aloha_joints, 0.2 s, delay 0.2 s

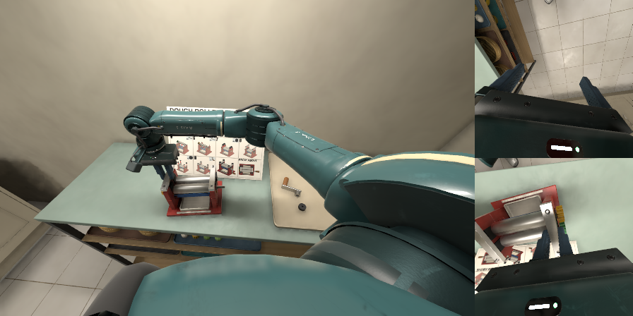R joints 80 11 -83 72 -102 92 -92, 524 -20 150, 2 0 -100, 47 88 1, 17. L joints 97 102 -84 129 -83 101 -123, 275 419 253, 0 0 -100, -50 87 0, 110. Torso joints 449. Base. Head -31 43. Camera 100 -43 562, 62 -38 -69, -52 -86 0
[1.699, 1.786, -1.467, 2.249, -1.447, 1.762, -2.143, 1.00, 1.391, 0.194, -1.441, 1.255, -1.785, 1.598, -1.605, 0.16, 0.449, 0.000, 0.000, 0.000, -0.542, 0.755]

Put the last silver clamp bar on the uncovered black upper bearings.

[1.699, 1.786, -1.467, 2.249, -1.447, 1.762, -2.143, 1.00, 1.377, 0.192, -1.449, 1.248, -1.794, 1.582, -1.609, 0.00, 0.449, 0.000, 0.000, 0.000, -0.541, 0.755]
